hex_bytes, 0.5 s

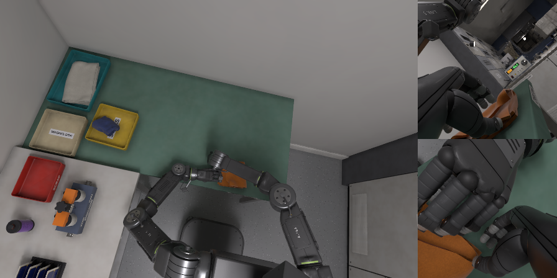R 184 1168 252, 63 76 13, -77 60 23, 21, tips 13 22 105, 17 56 105, 4 56 105, -11 56 102, -23 58 92. L 173 1179 162, 76 64 -6, -64 77 6, 22, tips 12 -22 105, 18 -57 106, 3 -57 105, -11 -57 103, -23 -59 92. Base. Camera 1213, 10 95 30, 99 -11 0

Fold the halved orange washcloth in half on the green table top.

78A7356696748B986EBDC8008008008008008008008008008008008008008008008AF78368C7766C26CDB7D800800800800800800800800800800800800800800800800800800
